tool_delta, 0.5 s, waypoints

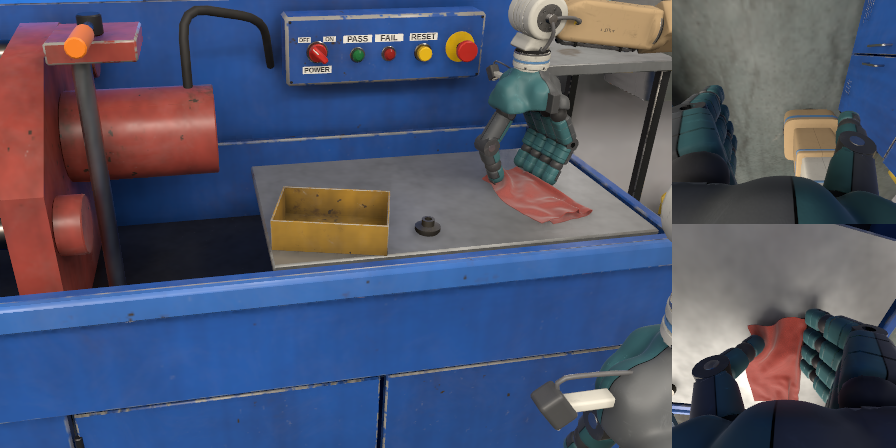R 330 467 1123, 1 100 0, 93 -1 37, 57, tips 0 -43 180, 43 39 184, 14 39 184, -14 39 184, -43 39 184. L 244 448 349, 0 100 0, -20 0 98, 156, tips 0 97 180, 43 -93 183, 14 -93 183, -14 -93 183, -43 -93 183. Camera 495, 0 46 89, 100 -1 0

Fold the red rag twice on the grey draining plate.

R501505502499500500472t500518496i500490498m500490498r500490498l500490498 L500500500
